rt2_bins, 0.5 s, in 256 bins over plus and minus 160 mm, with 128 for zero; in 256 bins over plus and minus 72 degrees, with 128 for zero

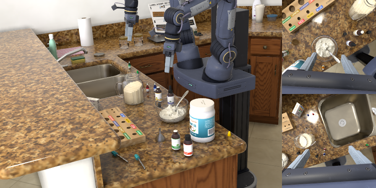R 472 -72 310, 17 -4 -98, -26 -97 0, 110. L 448 342 242, 11 -9 -99, -63 -78 0, 69. Base. Camera 1144 1723 732, -35 -86 -37, -91 40 -7

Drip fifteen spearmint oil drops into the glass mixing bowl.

0 128 128 128 128 128 128 0 173 204 76 156 160 100 125 128 128 128
